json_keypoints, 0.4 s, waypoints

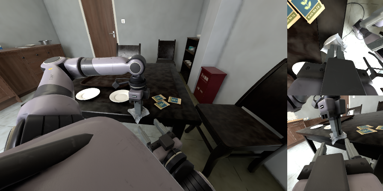R 283 254 771, 14 99 0, 99 -14 0, 63. L 309 355 772, 0 -1 -100, -78 -62 0, 12. Camera 113 70 1080, 52 66 -55, 79 -62 0
{"right": {"points": [265.3, 135.7, 771.4, 241.7, 260.4, 770.9, 323.4, 248.5, 770.9]}, "left": {"points": [308.5, 355.7, 892.0, 296.6, 345.0, 772.0, 321.5, 364.7, 772.0]}}

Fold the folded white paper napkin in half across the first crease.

{"right": {"points": [263.9, 135.9, 771.3, 241.9, 260.9, 771.0, 323.5, 248.0, 770.9]}, "left": {"points": [315.5, 362.4, 891.5, 303.5, 351.6, 771.5, 328.3, 371.2, 771.4]}}
